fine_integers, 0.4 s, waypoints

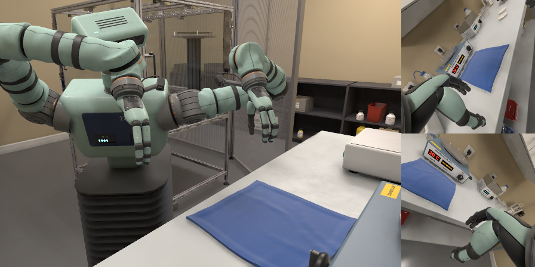R 507 134 983, 2 1 -100, 96 26 2, 58, tips 13 4 105, 18 74 106, 3 76 105. L 392 400 981, 2 2 -100, -96 -27 -3, 58, tips 13 -4 105, 18 -74 106, 4 -76 105. Camera 1035 221 1181, -96 6 -29, 6 100 0
50733,13430,98274,18995,24827,296,5786,1277,438,10468,1774,7380,10565,341,7587,10530,39213,40027,98140,-24833,18805,-154,5785,1287,-438,10468,1772,-7384,10564,350,-7580,10527

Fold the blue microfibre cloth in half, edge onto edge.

54694,19837,95977,15311,27070,972,3703,1274,1449,10461,1774,6250,10562,342,6317,10538,43100,38143,95873,-26844,15228,-440,3701,1283,-1496,10462,1771,-6255,10560,351,-6311,10535
